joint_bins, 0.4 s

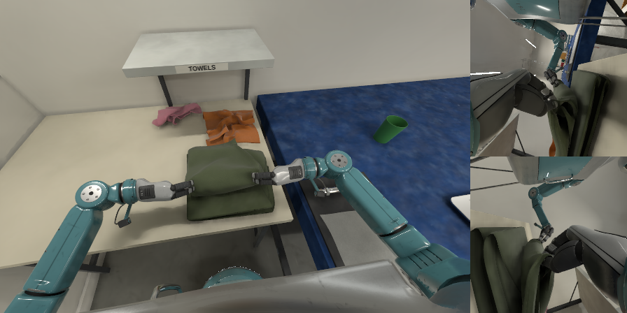R joints 10 34 -13 105 110 -66 -113, 405 -120 94, 43 66 -62, -39 75 54, 0, tips 17 42 123, 21 56 125, 5 56 125. L joints 8 28 -12 107 103 -67 -109, 401 96 94, 44 -65 -61, 37 76 -54, 0, tips 17 -42 123, 21 -54 125, 4 -49 123. Torso joints 308. Base. Head -8 52. Camera 143 -10 556, 61 -8 -79, -14 -99 0

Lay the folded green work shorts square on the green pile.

107 131 132 139 126 132 120 0 128 128 128 128 128 128 128 128 128 109 129 130 138 126 132 119 0 128 128 128 128 128 128 128 128 128 128 128 128 128 128 128
